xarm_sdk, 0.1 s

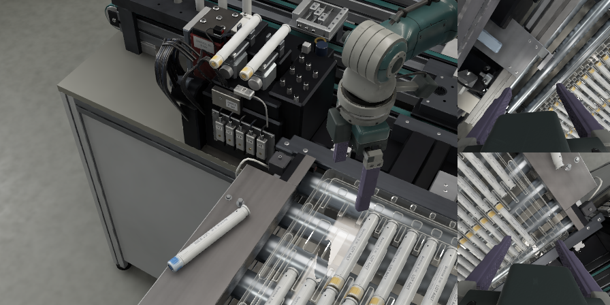R 241 -251 94, 0 0 -100, 0 -100 0, 80. L 312 273 170, 0 0 -100, 0 -100 0, 80. Camera 515 259 793, -13 -65 -75, -97 23 -3
right.set_servo_cartesian([241.3, -251.1, 93.9, 180.0, 0.0, 0.1])
right.set_gripper_position(850)
left.set_servo_cartesian([312.2, 273.3, 169.8, 180.0, 0.0, 0.0])
left.set_gripper_position(850)

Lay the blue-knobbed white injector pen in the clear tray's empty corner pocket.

right.set_servo_cartesian([241.6, -251.1, 89.9, 180.0, 0.0, 0.1])
left.set_servo_cartesian([312.6, 273.3, 166.7, 180.0, 0.0, 0.0])
